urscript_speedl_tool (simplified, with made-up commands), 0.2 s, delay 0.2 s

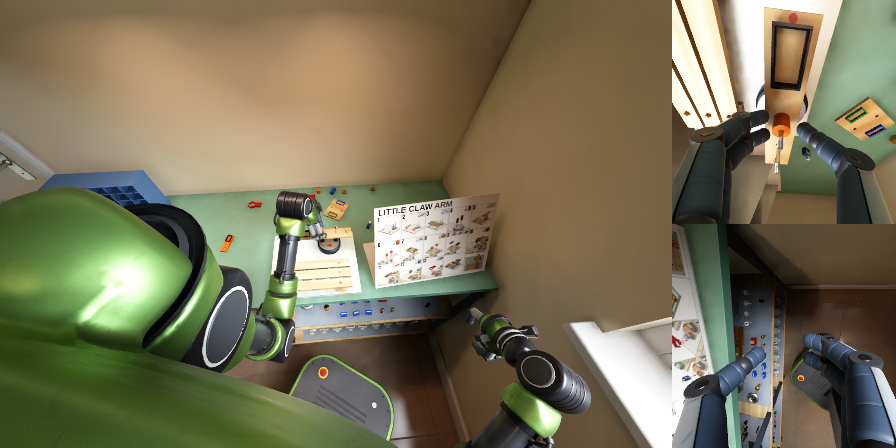R 385 673 139, 13 97 22, 21 19 -96, 41, tips 0 -30 145, 12 28 147, -12 29 147. L -55 660 483, 29 96 3, -8 0 100, 29, tips 0 23 146, 12 -25 146, -12 -22 147. Base. Camera 1577, 0 79 61, 100 0 0

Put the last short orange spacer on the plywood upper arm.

right: speedl(in_tool([0.000, 0.000, 0.000, 0.00, 0.00, 0.00]), a=5)
right: rq_move(171)
right: set_thumb([0.000, 0.000, 0.000])
right: set_index([0.000, 0.000, 0.000])
right: set_middle([0.000, 0.000, 0.000])
left: speedl(in_tool([-0.028, 0.007, -0.102, -0.34, -0.12, -0.05]), a=5)
left: rq_move(191)
left: set_thumb([0.000, 0.014, 0.000])
left: set_index([0.000, -0.006, 0.005])
left: set_middle([0.000, -0.016, 0.004])
set_base([0.000, 0.000, 0.00])
